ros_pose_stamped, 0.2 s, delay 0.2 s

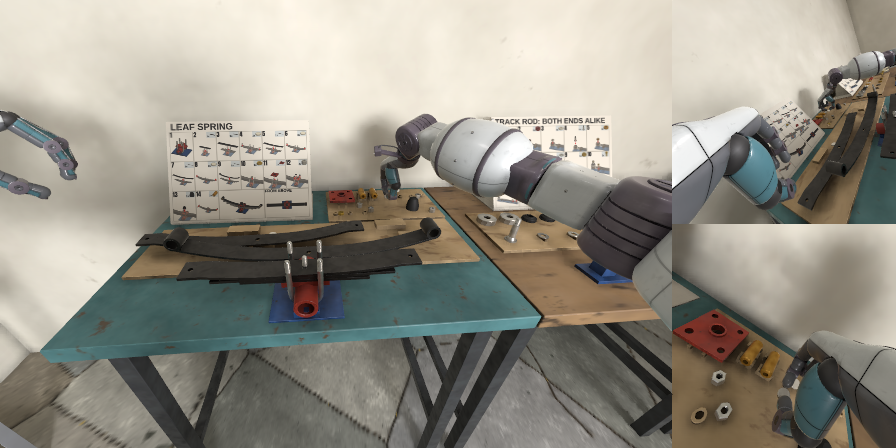R 1043 -234 35, 0 0 -100, 100 2 0, 5, tips 24 38 134, 27 74 136, 9 54 84. L 734 466 232, 21 -40 -89, -70 57 -42, 26, tips 21 -35 153, 30 -81 154, 6 -81 154. Base. Head -4 31. Camera 268 -6 401, 85 -6 -52, -7 -100 0
right_pose: {position: {x: 1.0430, y: -0.2344, z: 0.0349}, orientation: {x: 0.701, y: 0.713, z: 0.000, w: 0.001}}
right_gripper: {position: 0.0052}
right_thumb: {thumb_x: 0.0241, thumb_y: 0.0380, thumb_z: 0.1338}
right_index: {index_x: 0.0269, index_y: 0.0735, index_z: 0.1361}
right_middle: {middle_x: 0.0088, middle_y: 0.0538, middle_z: 0.0838}
left_pose: {position: {x: 0.7343, y: 0.4662, z: 0.2323}, orientation: {x: -0.400, y: 0.886, z: -0.232, w: 0.014}}
left_gripper: {position: 0.0260}
left_thumb: {thumb_x: 0.0215, thumb_y: -0.0350, thumb_z: 0.1528}
left_index: {index_x: 0.0298, index_y: -0.0814, index_z: 0.1540}
left_middle: {middle_x: 0.0057, middle_y: -0.0813, middle_z: 0.1541}
base: {forward: 0.0000, left: 0.0000, turn_left: 0.000}
head: {pan: -0.070, tilt: 0.542}

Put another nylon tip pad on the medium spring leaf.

right_pose: {position: {x: 1.0279, y: -0.2359, z: 0.0855}, orientation: {x: 0.701, y: 0.713, z: 0.000, w: 0.000}}
right_gripper: {position: 0.0000}
right_thumb: {thumb_x: 0.0243, thumb_y: 0.0419, thumb_z: 0.1324}
right_index: {index_x: 0.0268, index_y: 0.0699, index_z: 0.1347}
right_middle: {middle_x: 0.0087, middle_y: 0.0538, middle_z: 0.0837}
left_pose: {position: {x: 0.7340, y: 0.4662, z: 0.2326}, orientation: {x: -0.400, y: 0.886, z: -0.232, w: 0.014}}
left_gripper: {position: 0.0261}
left_thumb: {thumb_x: 0.0215, thumb_y: -0.0347, thumb_z: 0.1528}
left_index: {index_x: 0.0298, index_y: -0.0813, index_z: 0.1540}
left_middle: {middle_x: 0.0058, middle_y: -0.0821, middle_z: 0.1541}
